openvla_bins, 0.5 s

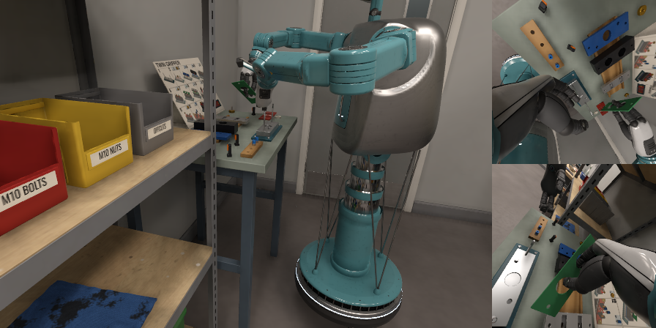R 12 -286 1251, -4 93 38, -62 27 -73, 4, tips 15 33 124, 16 61 125, 6 44 74. L 59 -252 1077, 8 -37 93, 3 -93 -37, 40, tips 15 -19 124, 24 -74 125, 6 -74 125. Base. Camera 1210, 3 -93 -37

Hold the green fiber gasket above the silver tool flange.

149 126 119 129 79 108 11 128 128 128 128 128 128 128 128 128 128 128 128 128 128 128 106 128 128 128 128 128 128 128 128 128 128 128 128
